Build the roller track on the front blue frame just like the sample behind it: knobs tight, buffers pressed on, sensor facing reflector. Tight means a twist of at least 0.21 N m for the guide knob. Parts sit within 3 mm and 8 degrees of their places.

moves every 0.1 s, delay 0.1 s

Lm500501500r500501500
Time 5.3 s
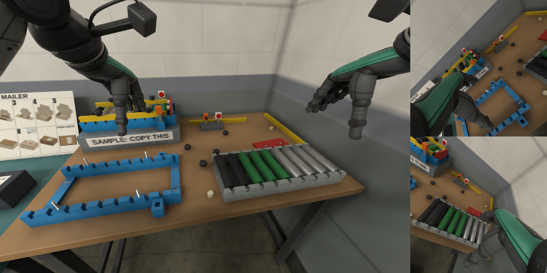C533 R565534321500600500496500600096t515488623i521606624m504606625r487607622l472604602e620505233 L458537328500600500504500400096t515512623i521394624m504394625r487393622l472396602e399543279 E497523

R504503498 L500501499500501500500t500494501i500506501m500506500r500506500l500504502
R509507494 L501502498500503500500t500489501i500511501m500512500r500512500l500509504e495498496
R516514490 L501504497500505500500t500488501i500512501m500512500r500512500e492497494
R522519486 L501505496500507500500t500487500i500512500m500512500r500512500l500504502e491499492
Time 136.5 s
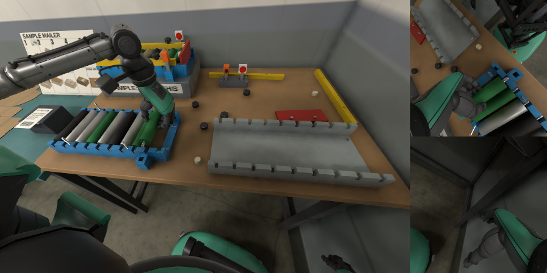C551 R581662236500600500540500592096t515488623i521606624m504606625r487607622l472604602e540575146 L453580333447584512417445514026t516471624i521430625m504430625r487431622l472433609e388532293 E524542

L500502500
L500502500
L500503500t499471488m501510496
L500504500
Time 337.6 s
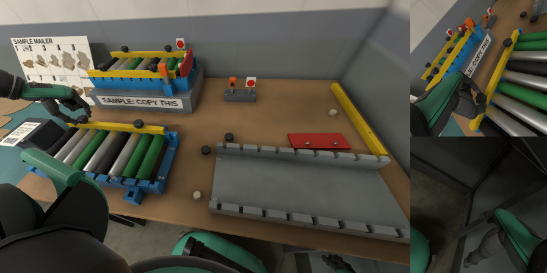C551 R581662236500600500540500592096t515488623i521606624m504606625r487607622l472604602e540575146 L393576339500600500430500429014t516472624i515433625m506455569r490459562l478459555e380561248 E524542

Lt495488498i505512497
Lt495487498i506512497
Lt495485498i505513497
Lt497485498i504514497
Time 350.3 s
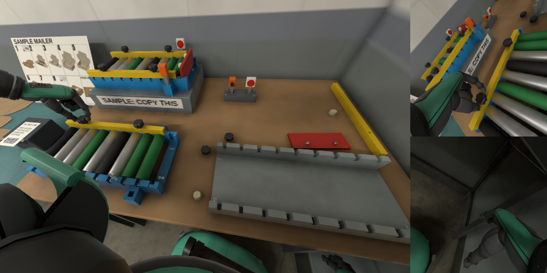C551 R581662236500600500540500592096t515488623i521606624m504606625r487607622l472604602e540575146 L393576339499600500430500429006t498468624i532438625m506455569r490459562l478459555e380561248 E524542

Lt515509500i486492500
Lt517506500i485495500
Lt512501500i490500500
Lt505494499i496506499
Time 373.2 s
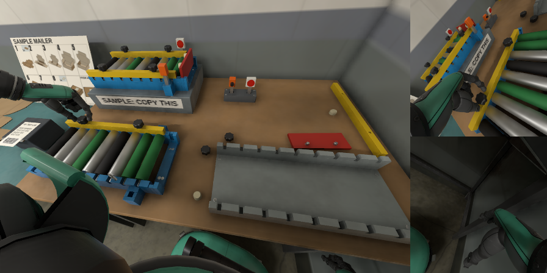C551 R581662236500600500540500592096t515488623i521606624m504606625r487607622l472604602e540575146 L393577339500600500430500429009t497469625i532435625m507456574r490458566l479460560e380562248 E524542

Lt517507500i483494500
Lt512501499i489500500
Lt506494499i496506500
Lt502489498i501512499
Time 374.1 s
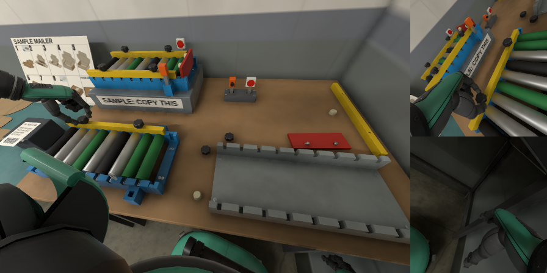C551 R581662236500600500540500592096t515488623i521606624m504606625r487607622l472604602e540575146 L393577339500600500430500429013t515473624i516433625m507456574r490458566l479460560e380562248 E524542

Lt493487498i506511498
Lt492486498i506512498
Lt493485497i504513497
Lt494484497i503512497
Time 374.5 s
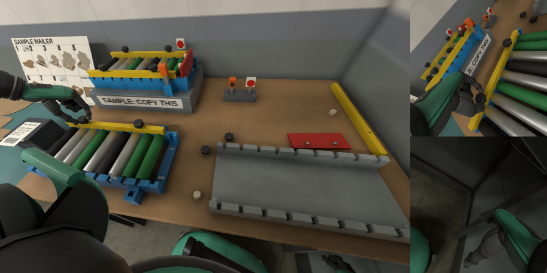C550 R580662236500600500540500592096t515488623i521606624m504606625r487607622l472604602e540575146 L393577339500600500430500429011t510471626i525436625m507456574r490458566l479460560e380562248 E524542

Lt495484497i500511497
Lt489496498i505499500
Lt487498498i506496501
Lt491500498i504494500
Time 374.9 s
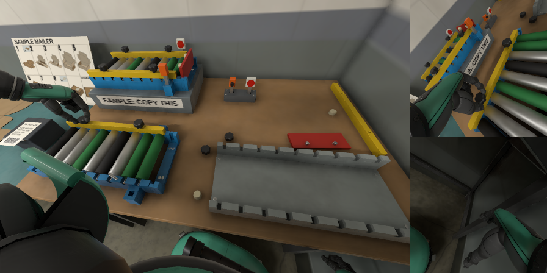C550 R581662236500600500540500592096t515488623i521606624m504606625r487607622l472604602e540575146 L393577339499600500430500429007t502470625i531440625m507456574r490458566l479460560e380562248 E524542

Lt502505499i496492500
Lt513508500i488491500
Lt518508500i483492500
Lt515504500i487497500
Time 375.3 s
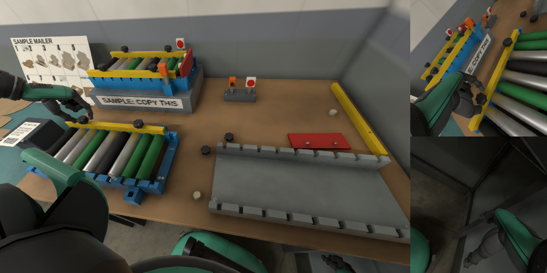C551 R581662236500600500540500592096t515488623i521606624m504606625r487607622l472604602e540575146 L393577339500600500430500429016t506474624i525430625m507456574r490458566l479460560e380562248 E524542

Lt508497499i493504499
Lt503490499i499510499
Lt501487498i501513498
Lt498489498
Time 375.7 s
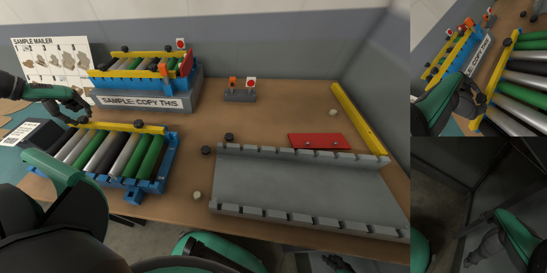C551 R581662236500600500540500592096t515488623i521606624m504606625r487607622l472604602e540575146 L393577339500600500430500429014t517473624i515432625m507456574r490458566l479460560e380562248 E524542

Lt497490498i502510498
Lt496490498i504510498
Lt495489498i505511498
Lt494487498i506511498
Lt492486498i505512497
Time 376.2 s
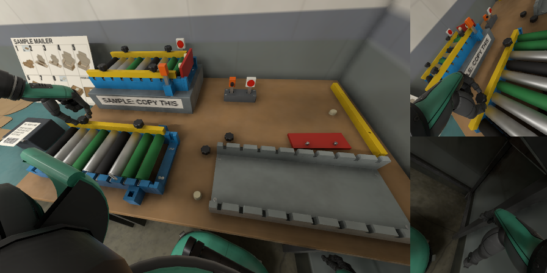C551 R581662236500600500540500592096t515488623i521606624m504606625r487607622l472604602e540575146 L393577339500600500430500429013t514472625i519433625m507456574r490458566l479460560e380562248 E524542

Lt492485498i504513497
Lt493484497i503512497
Lt495484497i502512497
Lt489495498i504500500
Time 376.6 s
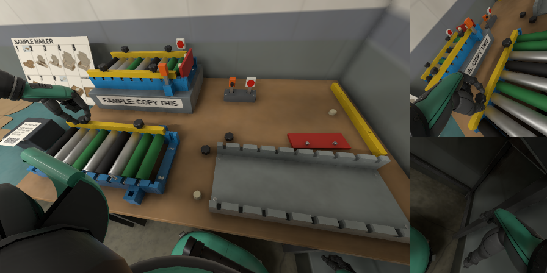C550 R580662237500600500540500592096t515488623i521606624m504606625r487607622l472604602e540575147 L393577338500600500430500429008t509470626i528440625m507456574r490458566l479460560e380562248 E524542

Lt487497498i505496501
L500500503t489499498i504495501
Lt500504499i500493500
Lt510508500i491492500
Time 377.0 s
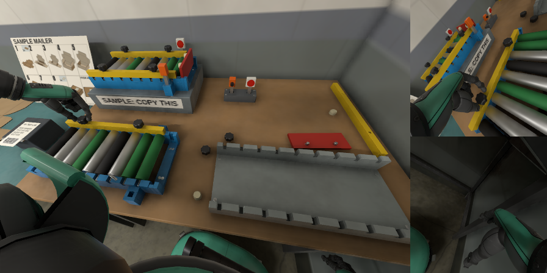C551 R581662236500600500540500592096t515488623i521606624m504606625r487607622l472604602e540575146 L393577339500600500430500429007t496468624i533437625m507456574r490458566l479460560e380561248 E524542

L500499499t517509500i484492500
Lt517506500i484495500
Lt511500500i491501500
Lt504492499i497507499
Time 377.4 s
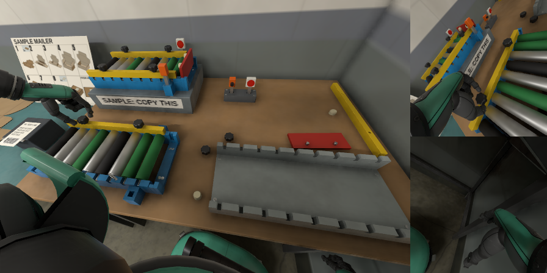C551 R581662236500600500540500592096t515488623i521606624m504606625r487607622l472604602e540575146 L393576339500600500430500429020t515477625i516428625m507456574r490458566l479460560e380561248 E524542

Lt501487498i501512498
Lt498488498i502512498
hold
Lt497490498i503510498
Lt495489497i504510497
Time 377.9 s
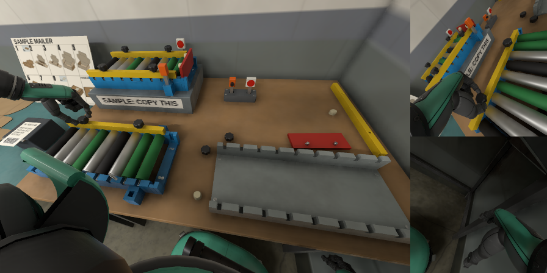C551 R581662236500600500540500592096t515488623i521606624m504606625r487607622l472604602e540575146 L393576339500600500430500429013t516473625i516433625m507456574r490458566l479460560e380562248 E524542

Lt494488497i505511497
Lt493487498i506512497
Lt492485498i505512497
Lt493484498i504512498
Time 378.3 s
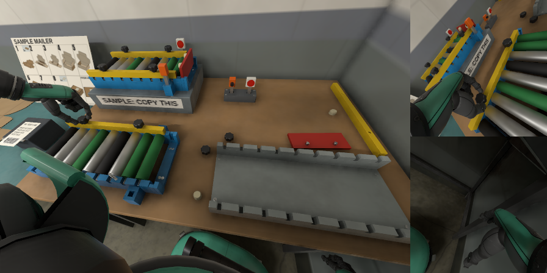C551 R580662236500600500540500592096t515488623i521606624m504606625r487607622l472604602e540575146 L393576339500600500430500429011t512472625i523436625m507456574r490458566l479460560e380562248 E524542

Lt494484498i502512498
Lt489494498i504502500
Lt488496498i504497500
Lt489498498i505495500
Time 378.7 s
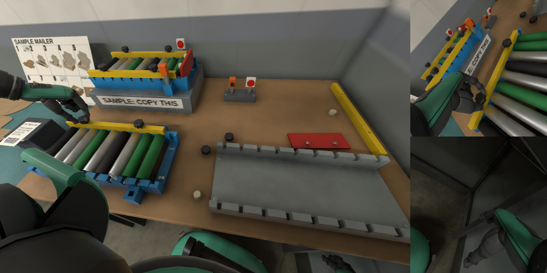C550 R581662236500600500540500592096t515488623i521606624m504606625r487607622l472604602e540575146 L393576339500600500430500429007t503470626i530441625m507456574r490458566l479460560e380562248 E524542

L500499501t497502499i502494500
Lt506507500i495492500
Lt514509500i486491500
Lt518508500i483494500
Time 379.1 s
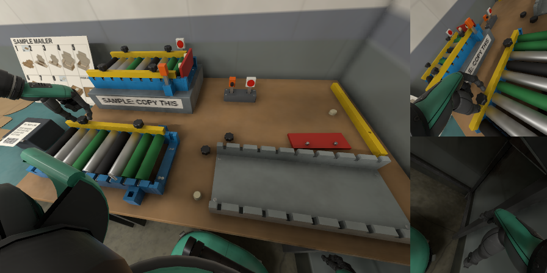C551 R581662236500600500540500592096t515488623i521606624m504606625r487607622l472604602e540575146 L393576339500600500430500429013t501472625i529432625m507456574r490458566l479460560e380561248 E524542

Lt514502499i488499500
Lt507495499i495505500
Lt502489498i500511499
Lt500488498i501513498
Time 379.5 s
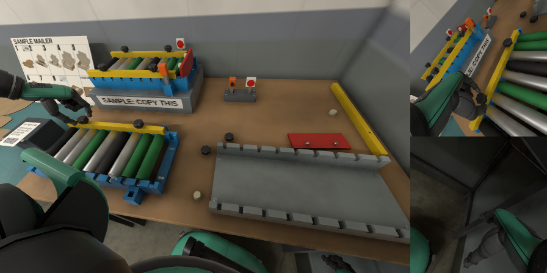C551 R581662236500600500540500592096t515488623i521606624m504606625r487607622l472604602e540575146 L393576339500600500430500429016t516474624i515431625m507456574r490458566l479460560e380561248 E524542

Lt498490498
Lt497490498i502510497
Lt496490498i504510497
Lt495489498i506511497
Lt493487498i506511498
Lt493486498i506512497
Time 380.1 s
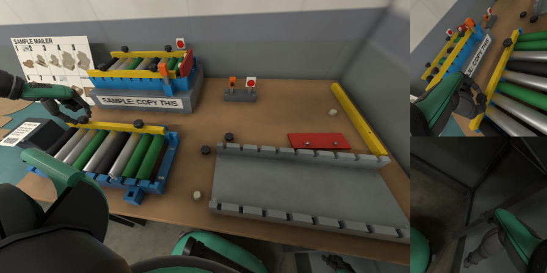C551 R581662236500600500540500592096t515488623i521606624m504606625r487607622l472604602e540575146 L393576339500600500430500429013t514472624i518433625m507456574r490458566l479460560e380561248 E524542

Lt493485498i504513497
Lt494484498i503512498
Li500511498
Lt489496498i504499500
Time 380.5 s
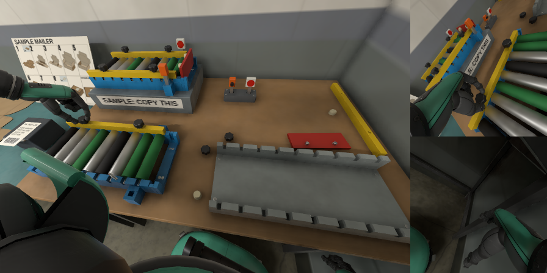C550 R580662237500600500540500592096t515488623i521606624m504606625r487607622l472604602e540575147 L393576338500600500430500429008t509470626i528440625m507456574r490458566l479460560e380562248 E524542

Lt487498498i505496500
Lt490499498i504495500
Lt501504499i498493500
Lt511508500i490491500
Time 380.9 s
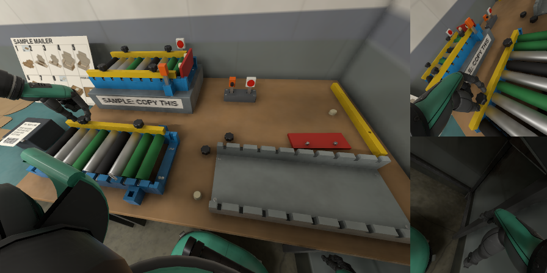C551 R581662236500600500540500592096t515488623i521606624m504606625r487607622l472604602e540575146 L393576339500600500430500429007t497468625i533437625m507456574r490458566l479460560e380561248 E524542

Lt517509500i484492500
L500500500t516505499i486496500
Lt510499499i492502500
Lt504492498i498509499
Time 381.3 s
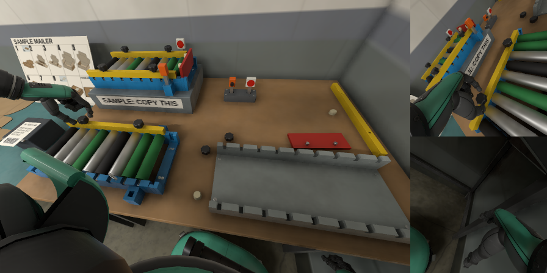C551 R581662236500600500540500592096t515488623i521606624m504606625r487607622l472604602e540575146 L393576339500600500430500429020t513476625i518428625m507456574r490458566l479460560e380561248 E524542

Lt501488498i501513498
Lt498489498i501511498
Lt497490498
Lt496490498i503510498
Lt495489498i505510497
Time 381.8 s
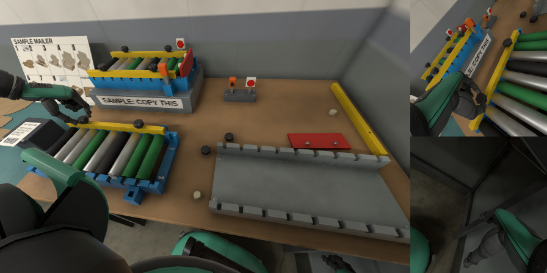C551 R580662236500600500540500592096t515488623i521606624m504606625r487607622l472604602e540575146 L393576339500600500430500429014t515473624i515433625m507456574r490458566l479460560e380561248 E524542

Lt494488498i506511497
Lt493487498i506512497
Lt493485498i505513497
Lt493484498i503512498
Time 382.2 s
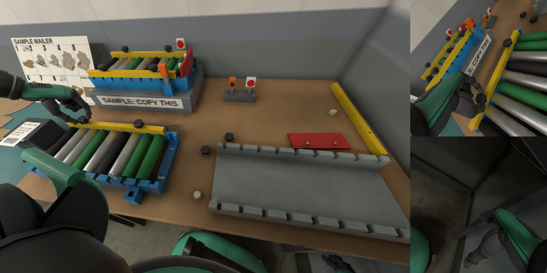C551 R580662236500600500540500592096t515488623i521606624m504606625r487607622l472604602e540575146 L393576339500600500430500429011t511472625i524436625m507456574r490458566l479460560e380561248 E524542

Lt494484498i501512498
Lt490495499i504501501
Lt488497498i505497500
Lt490498498i505496500
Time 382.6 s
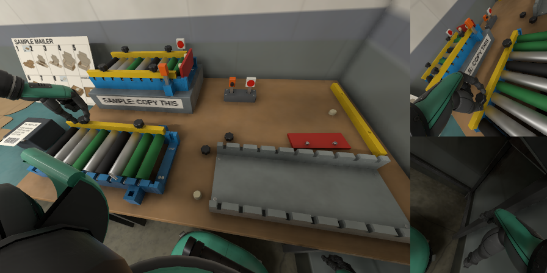C550 R580662236500600500540500592096t515488623i521606624m504606625r487607622l472604602e540575146 L393576339500600500430500429007t503470626i530440625m507456574r490458566l479460560e380562248 E524542

Lt498503499i501494500
Lt508507500i493492500
Lt515509500i485491500
Lt517507500i483494500
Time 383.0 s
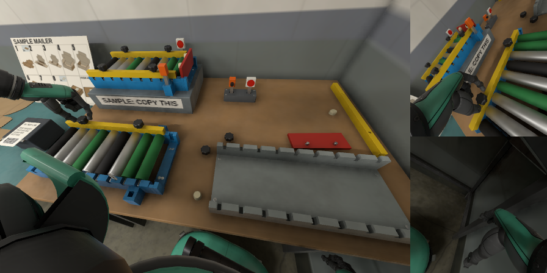C551 R581662236500600500540500592096t515488623i521606624m504606625r487607622l472604602e540575146 L393576339500600500430500429013t502472625i528432625m507456574r490458566l479460560e380561248 E524542

Lt512501499i489499500
Lt506494499i496507499
Lt502489498i501512498
Lt501488498i502512498
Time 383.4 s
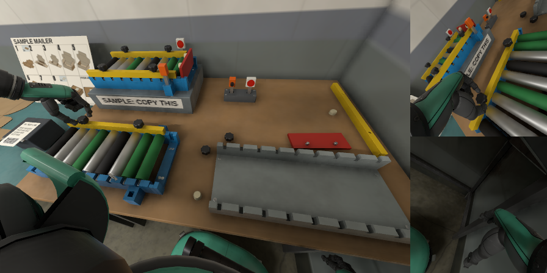C551 R581662236500600500540500592096t515488623i521606624m504606625r487607622l472604602e540575146 L393576339500600500430500429015t516474624i515432625m507456574r490458566l479460560e380561248 E524542

Lt498490498
Lt497490498i502510498
Lt496490498i502510498
Lt496489498i504510498
Lt495488498i504511498
Lt495488497i505511497
